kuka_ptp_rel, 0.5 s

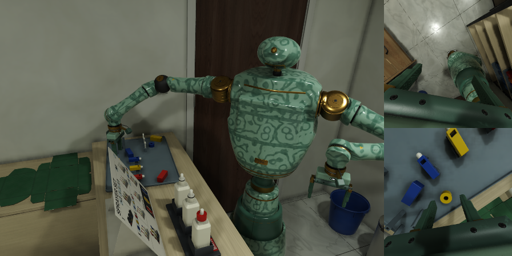R joints 63 91 -92 60 129 -73 -121, 258 -727 938, 0 0 -100, 97 25 0, 52. L joints 46 74 -61 144 103 -108 101, 269 282 992, 0 0 -100, 0 -100 0, 110. Torso joints 408. Base. Camera 1287 182 1694, -82 -38 -42, -43 90 1

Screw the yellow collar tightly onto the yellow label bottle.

R: PTP_REL {A1 -4.51, A2 -5.54, A3 -2.64, A4 -9.75, A5 6.73, A6 4.22, A7 -8.58}
